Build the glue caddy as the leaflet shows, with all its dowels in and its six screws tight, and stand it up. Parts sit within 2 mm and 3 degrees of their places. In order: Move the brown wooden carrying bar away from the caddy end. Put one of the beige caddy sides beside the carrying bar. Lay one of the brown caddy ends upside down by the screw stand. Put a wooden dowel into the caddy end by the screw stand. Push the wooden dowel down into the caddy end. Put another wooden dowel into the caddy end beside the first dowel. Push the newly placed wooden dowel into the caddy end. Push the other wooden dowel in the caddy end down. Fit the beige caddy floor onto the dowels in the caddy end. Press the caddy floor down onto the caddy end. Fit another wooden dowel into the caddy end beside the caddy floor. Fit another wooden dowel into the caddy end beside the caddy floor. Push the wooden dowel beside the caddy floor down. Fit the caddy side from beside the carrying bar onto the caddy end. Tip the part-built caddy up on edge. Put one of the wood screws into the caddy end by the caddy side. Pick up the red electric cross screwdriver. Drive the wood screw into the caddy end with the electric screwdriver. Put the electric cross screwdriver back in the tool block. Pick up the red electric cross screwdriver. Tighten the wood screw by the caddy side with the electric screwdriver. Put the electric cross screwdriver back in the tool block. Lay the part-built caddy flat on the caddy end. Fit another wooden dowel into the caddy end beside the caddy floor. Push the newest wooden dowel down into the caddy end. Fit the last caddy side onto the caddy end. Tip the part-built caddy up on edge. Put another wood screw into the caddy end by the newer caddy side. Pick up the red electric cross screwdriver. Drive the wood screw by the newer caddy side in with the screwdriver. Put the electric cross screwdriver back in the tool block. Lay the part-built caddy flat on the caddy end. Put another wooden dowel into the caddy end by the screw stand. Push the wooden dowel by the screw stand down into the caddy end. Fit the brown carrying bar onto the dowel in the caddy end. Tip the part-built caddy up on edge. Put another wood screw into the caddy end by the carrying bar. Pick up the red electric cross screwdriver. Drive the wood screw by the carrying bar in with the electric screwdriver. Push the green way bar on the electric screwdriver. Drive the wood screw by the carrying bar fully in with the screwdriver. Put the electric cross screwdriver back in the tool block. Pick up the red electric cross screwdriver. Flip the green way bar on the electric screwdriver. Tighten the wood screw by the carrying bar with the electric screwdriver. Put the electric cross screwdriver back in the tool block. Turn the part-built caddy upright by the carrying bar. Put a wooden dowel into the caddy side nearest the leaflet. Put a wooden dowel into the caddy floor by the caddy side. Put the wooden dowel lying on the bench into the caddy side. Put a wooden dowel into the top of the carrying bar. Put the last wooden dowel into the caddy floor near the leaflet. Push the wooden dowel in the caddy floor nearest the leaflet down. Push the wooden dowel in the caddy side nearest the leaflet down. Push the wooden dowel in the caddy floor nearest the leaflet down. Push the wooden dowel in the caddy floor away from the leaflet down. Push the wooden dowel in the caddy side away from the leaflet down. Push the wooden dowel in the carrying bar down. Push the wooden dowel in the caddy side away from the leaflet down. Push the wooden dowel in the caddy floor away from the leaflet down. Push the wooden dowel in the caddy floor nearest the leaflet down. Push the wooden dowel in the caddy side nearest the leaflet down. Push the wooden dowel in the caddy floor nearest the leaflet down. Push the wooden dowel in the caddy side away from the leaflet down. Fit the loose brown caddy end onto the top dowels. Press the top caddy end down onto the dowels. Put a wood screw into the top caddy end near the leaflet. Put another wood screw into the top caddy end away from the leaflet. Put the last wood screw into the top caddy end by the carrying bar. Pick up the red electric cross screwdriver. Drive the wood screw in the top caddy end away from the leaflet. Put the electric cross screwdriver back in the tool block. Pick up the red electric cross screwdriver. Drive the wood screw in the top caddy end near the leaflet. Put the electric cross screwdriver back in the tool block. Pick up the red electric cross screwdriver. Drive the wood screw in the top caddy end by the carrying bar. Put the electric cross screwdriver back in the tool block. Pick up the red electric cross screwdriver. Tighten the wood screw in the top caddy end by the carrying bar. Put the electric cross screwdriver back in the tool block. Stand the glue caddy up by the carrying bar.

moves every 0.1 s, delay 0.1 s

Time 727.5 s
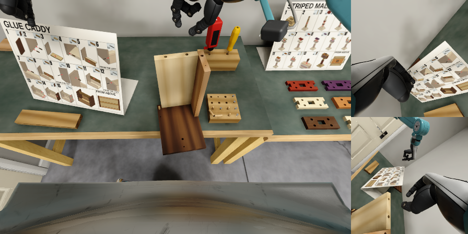C562 R508548333474591531413464534008t515530624i515563626m507544574e603545294 L417550339472596498514502401000t521456580i517452624m506457574e377516271 E500562

R504496506497503501500 L498500501500499500500
hold
hold
R500500500
